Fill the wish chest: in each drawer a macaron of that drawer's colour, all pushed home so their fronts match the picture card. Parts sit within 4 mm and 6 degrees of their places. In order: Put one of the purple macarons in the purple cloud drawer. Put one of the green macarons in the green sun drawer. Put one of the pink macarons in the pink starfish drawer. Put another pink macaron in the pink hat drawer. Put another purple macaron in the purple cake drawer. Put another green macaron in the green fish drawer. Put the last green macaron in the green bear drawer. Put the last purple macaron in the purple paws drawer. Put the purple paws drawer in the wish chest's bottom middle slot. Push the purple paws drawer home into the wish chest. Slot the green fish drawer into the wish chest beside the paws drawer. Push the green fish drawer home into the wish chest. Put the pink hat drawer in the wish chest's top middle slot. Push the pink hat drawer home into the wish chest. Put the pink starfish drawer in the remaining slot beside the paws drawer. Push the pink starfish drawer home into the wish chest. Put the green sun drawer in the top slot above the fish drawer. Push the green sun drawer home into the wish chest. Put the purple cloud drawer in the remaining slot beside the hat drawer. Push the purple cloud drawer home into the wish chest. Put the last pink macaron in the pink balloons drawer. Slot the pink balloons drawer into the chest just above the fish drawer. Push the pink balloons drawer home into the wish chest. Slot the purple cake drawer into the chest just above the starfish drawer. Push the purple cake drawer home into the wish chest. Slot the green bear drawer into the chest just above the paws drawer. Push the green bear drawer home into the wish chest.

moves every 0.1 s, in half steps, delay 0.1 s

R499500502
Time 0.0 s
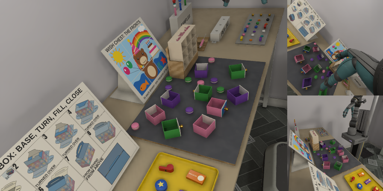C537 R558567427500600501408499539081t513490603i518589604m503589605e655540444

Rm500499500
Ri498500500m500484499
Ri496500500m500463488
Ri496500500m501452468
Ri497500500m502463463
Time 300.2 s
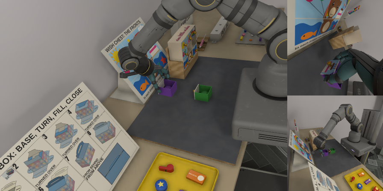C537 R491644451529595486546499589048t513506605i517567605m503567605e531554424

R482474503499448498500t499510500i500494500e522474496
R482478503499448498500e522476496
R483482505499450498500
R485484506500450500500
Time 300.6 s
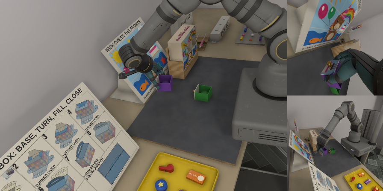C537 R488639452532595495517499599048t512506605i517567605m503567605e536549422

R487486506500450500500
R488486503500448500500
R490486503500448500500
R490488503500448500500
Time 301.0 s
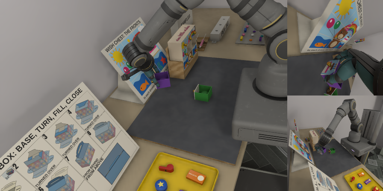C537 R485637453532595504490499599048t512506605i518567605m503567605e539545421

R492490502500448500500
R492492502500448500500
R492492502500448500500
R492490502500450500500
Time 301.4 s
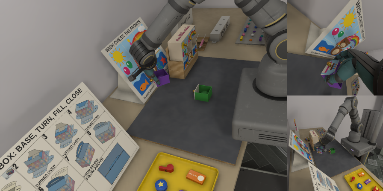C537 R484636453531595512466499594048t512506605i518567605m503567605e543542420

R494490502500450500500
R494492502500450500500
R497492503500448500500
R497494503500448500500
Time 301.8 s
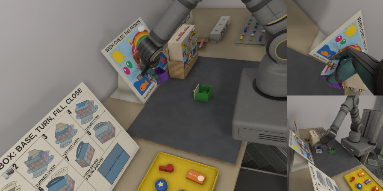C537 R483634453526594520442499582048t512506605i518567605m503567605e548539420

R497494503500450500500
R499496502500452500500
R499496502500454500500
R501498502500458500500
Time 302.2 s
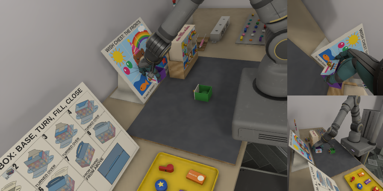C537 R482633454520594526422499563048t512506605i518567605m503567605e552536420

R500498500500464500500
R500500500499470498500
R500498500500476500500
R501500502500480500500
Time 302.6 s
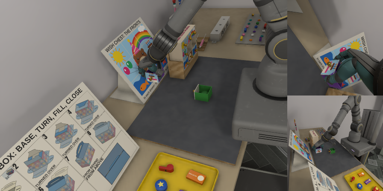C537 R482633454514594530410499544048t512506605i518567605m503567605e556534420

hold
hold
hold
hold
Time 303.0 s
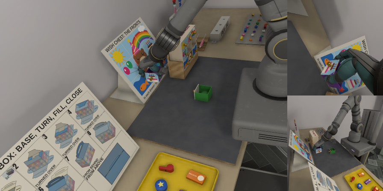C537 R482633454512594531407499538048t512506605i518567605m503567605e557534420

R500498500499496498500
R500498500499490498500
R501498502500482500500
R502500501500476500500
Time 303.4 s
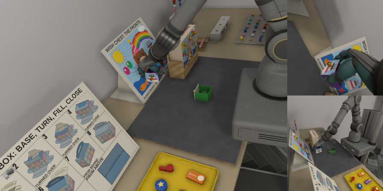C537 R482633454512594532406500535048t512506605i518567605m503567605e557534420

R505500503500468500500
R505500503498464501500
R507500504498460501500
R512502505498456501500
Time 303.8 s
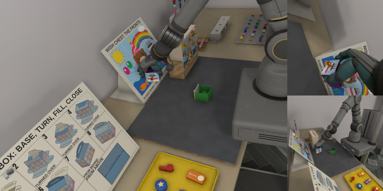C537 R482633454506594533402499520048t512506605i518567605m503567605e559533420

R516504504500456500500
R520504505499454498500
R523502506499454498500
R521498509500454500500
